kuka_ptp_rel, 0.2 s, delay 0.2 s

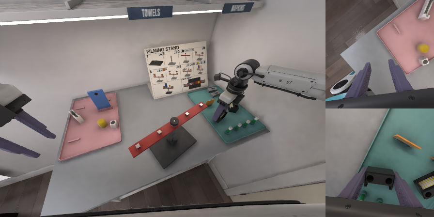R joints 89 54 -99 90 -90 81 -1, 499 -324 903, 0 0 -100, 60 -80 0, 65. L joints 97 84 -75 132 -74 106 -51, 300 340 1057, 0 0 -100, 98 -19 0, 45. Torso joints 391. Base. Head -3 48. Camera 149 -4 1359, 67 -3 -74, -5 -100 0

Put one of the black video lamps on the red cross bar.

R: PTP_REL {A1 1.64, A2 0.26, A3 0.96, A4 0.23, A5 0.93, A6 2.30, A7 -0.08}
R: GRIP(55.4)
